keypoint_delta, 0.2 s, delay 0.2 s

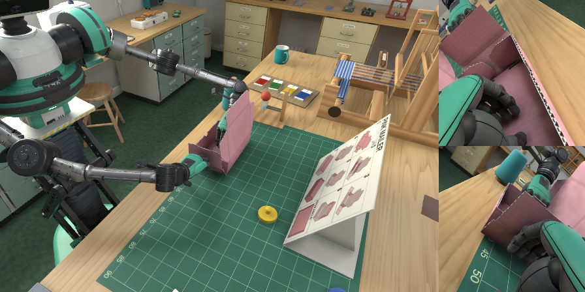R -66 697 683, 16 94 31, 42 -35 84, 54, tips 15 12 124, 21 81 125, 4 81 125, -13 82 121, -27 84 109. L 34 715 877, -4 99 -10, 42 10 90, 23, tips 15 -28 125, 21 -66 125, 4 -66 125, -12 -67 122, -28 -69 109. Base. Camera 1615, 2 64 77, 100 -3 0

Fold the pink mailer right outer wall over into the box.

R504501501499502497502498505t500500500i500500500m500500500r500500500l500500500 L501512501501501506495499493t498508500i499500500m500500500r500500500l500500500 B500500500
